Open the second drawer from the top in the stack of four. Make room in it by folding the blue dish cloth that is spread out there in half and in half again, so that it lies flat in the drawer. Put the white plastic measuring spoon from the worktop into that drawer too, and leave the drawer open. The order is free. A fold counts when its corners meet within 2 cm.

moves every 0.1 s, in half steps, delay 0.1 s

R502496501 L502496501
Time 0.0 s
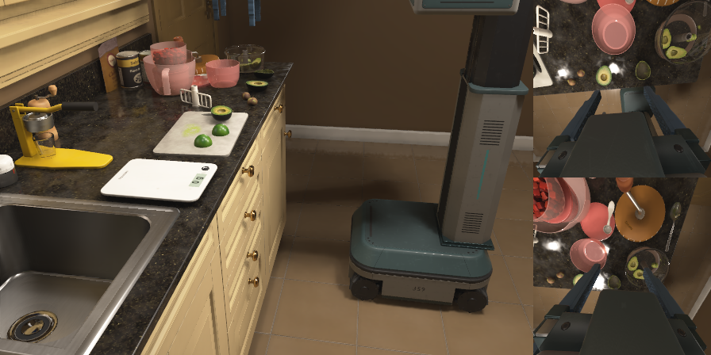C529 R458576692501600500519500598080e483513696 L491576660501600500519500598080e514513656

R515496490498496501500 L505496483501500502500
R539496474497488503500 L508496452502500509500
R568494453494480507500 L513494418502500513500
R589494436491472510500 L518492389503500518500
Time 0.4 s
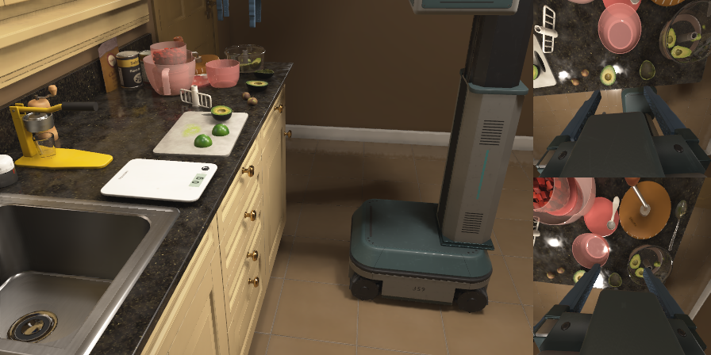C529 R463576688499600499514502599080e487513694 L491576654497600501519500598080e517513651

R600494427491468510500 L520492375504500522500
R603494426493468510500 L518490372504500522500
R600492429492468512500 L516488371502500521500
R600492429492468512500 L516486371503500520500
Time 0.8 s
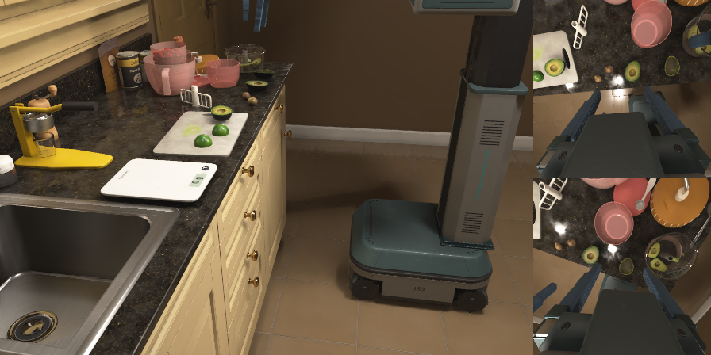C529 R484576673493599492491508599080e510513686 L495575627482598505519499598080e529513629

R602492428492468512500 L519486370503500520500
R603492426492468512460 L518484372502500521490
R602492428492468514460 L518482372502500521500
R602490428494468515460 L520482373503500520500
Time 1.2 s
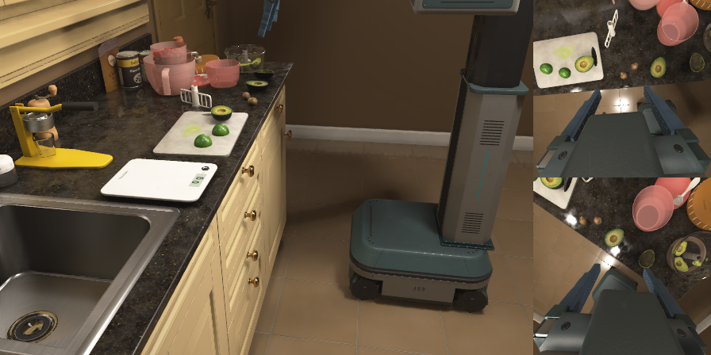C529 R505574658486598484466511594080e534513678 L498572600467594507520499598080e541513606

R602490430496470515460 L520480373503500520500
R600488429496470515466 L520478373503500520500
R600488429496470515500 L520478373503500520500
R602488430496470515500 L520478375501498517500
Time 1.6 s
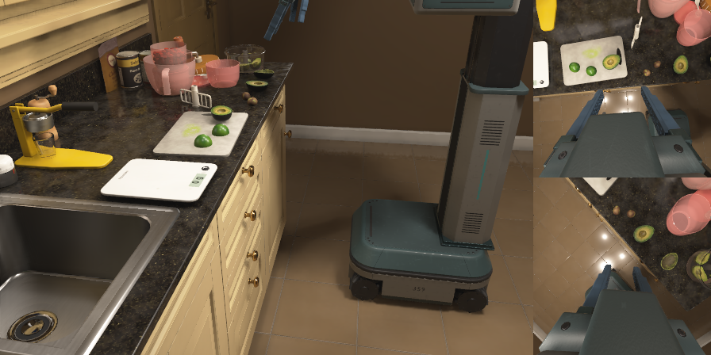C529 R526573642479595477445509583040e559513670 L502569573454588510520499598070e551513582

R602488430496470515500 L519476376501498517500
R599488431497470516500 L519474376503500518500
R586488440498474514500 L517478392502500515500
R565490456499482510500 L513482420501500511500
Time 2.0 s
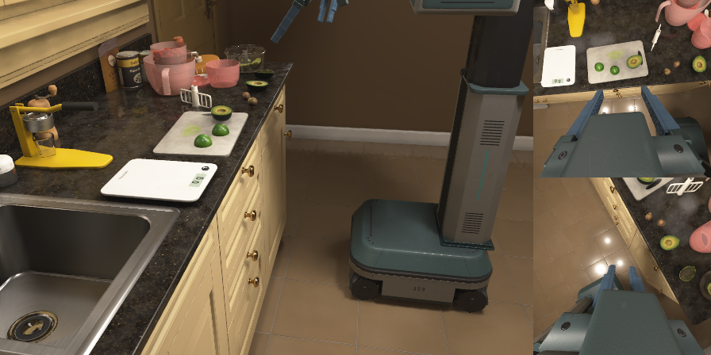C529 R547571627474592470428502569025e581513663 L506564546443581512520499598070e558513558

R538492476498488506500 L508488457500500506500
L504492487
L502496501
hold
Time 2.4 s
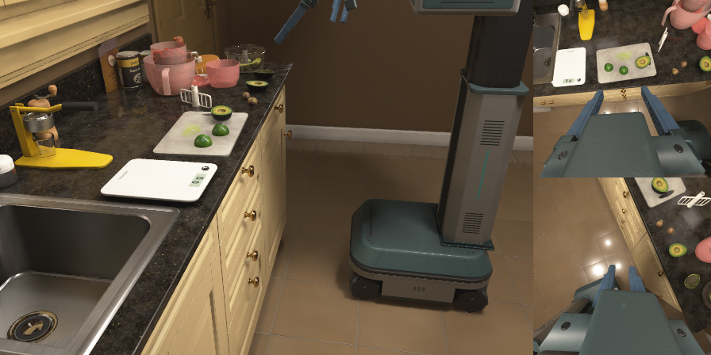C529 R554570623473591467423500564025e590513660 L507563538440579513520500598070e561513548

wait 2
R501498502
R501500502 L501500502
R501506502e501510498 L502506501e500510500
R502514501e502518499 L502514501e500518500
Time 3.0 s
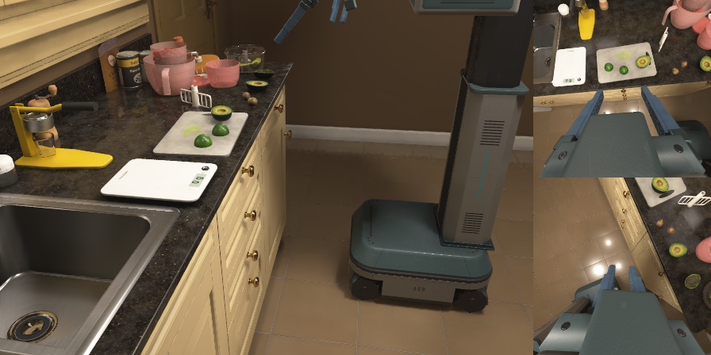C529 R554570623473591467423500564025e589513660 L507563538440579513520500598070e561513548

R502522501e502524499 L501520502e500524500
R501528502e502532501 L501528502e502532501
R501534502e502538501 L501534502e500538500
R501540502e500540500 L501540502e499540502
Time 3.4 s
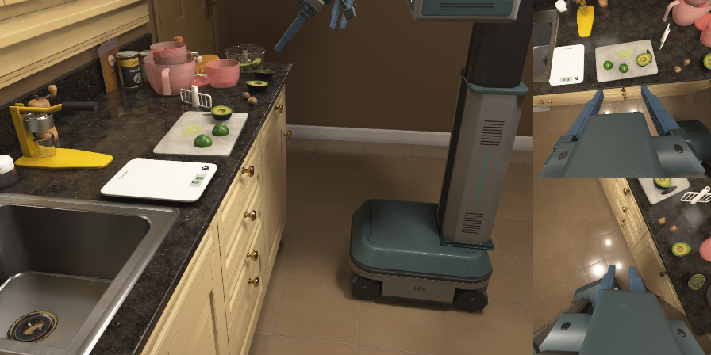C529 R554576623473591467423500564025e589518660 L507569538440579513520500598070e561518548

R501546502e499544498 L501546502e498544501
R501552502e497546495 L501550502e496546501
R501556502e495544494 L501554502e496544501
R503554503e497546495 L501552502e496546501
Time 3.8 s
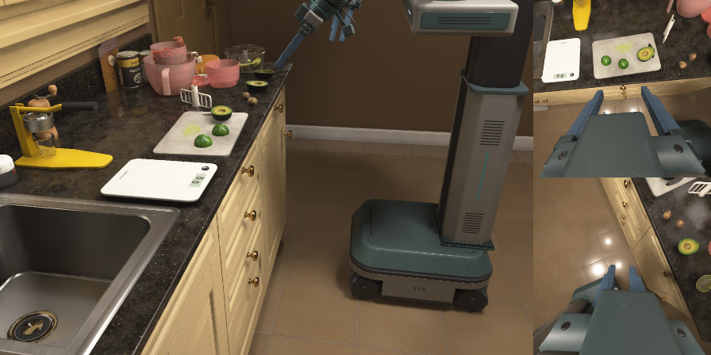C529 R554586623474591468423500564025e589528660 L507579538441580512520500598070e561528548

R503552503e501544498 L501550502e498544499
R501552502e499544498 L501548502e500544500
R502552501e499546498 L502548501e500546500
R502552501e501546498 L502548501e500546500
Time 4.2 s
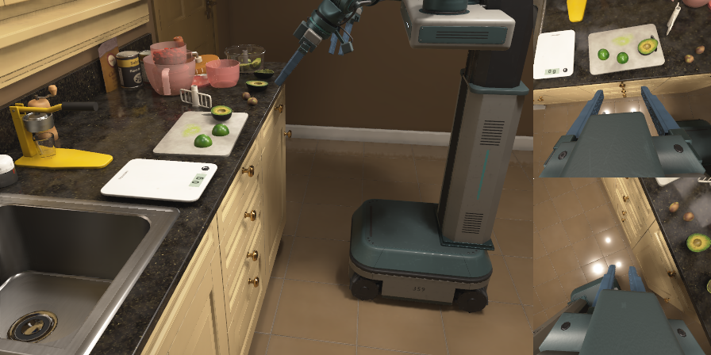C529 R554596623474591469423500564025e589538659 L507589538441580512520500598070e560538548

R501554502e499544498 L502550501e498544499
R501554502e499544498 L501550502e498544501
R501554502e499544498 L501550502e498544501
R502550501e500544500 L501546502e500544500
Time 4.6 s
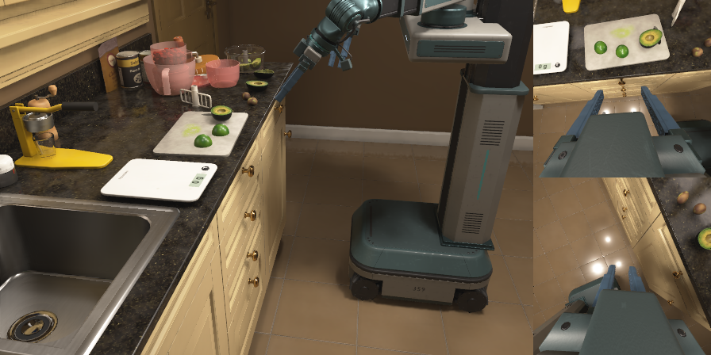C529 R554606623474592469423500564025e589548659 L507599538442580512520500598070e560548548

R501550502e500544500 L501548502e500544500
R501552502e501544498 L502550501e500544500
R501552502e499544498 L502550501e498544499
R502554501e499544498 L502550501e500544500
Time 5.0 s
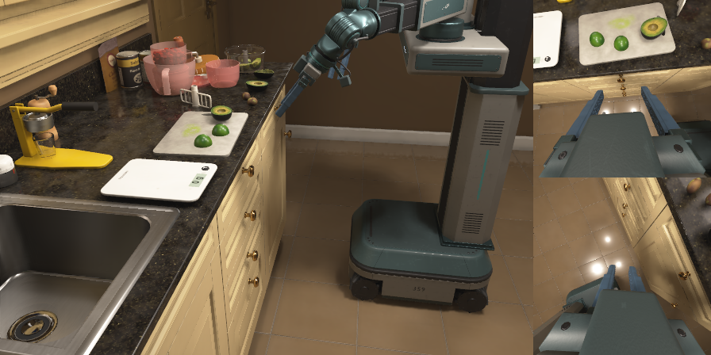C529 R554616623474591469423500564025e589558659 L507609538441580512520500598070e560558548

R502552501e501546498 L501548502e500546500
R499552502e501546498 L501548502e500546500
R501552502e500544500 L501548502e500544500
R501552502e501544498 L502548501e500544500
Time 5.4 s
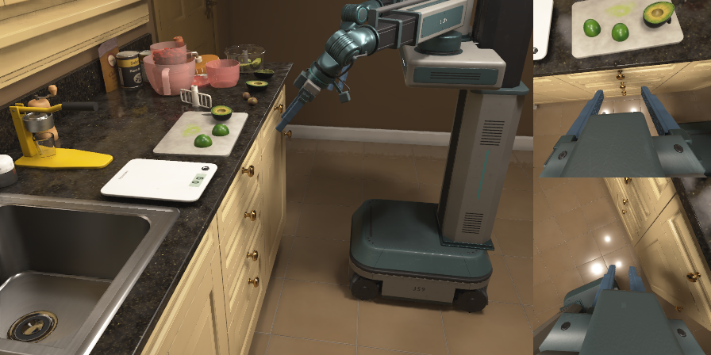C529 R554626623474591469423500564025e589568659 L507619538441580512520500598070e560568548

R502552501e501544498 L502550501e498544499
R502552501e499546498 L501550502e498546499
R501550502e500544500 L501548502e499544502
R501554502e499546498 L501550502e498546501
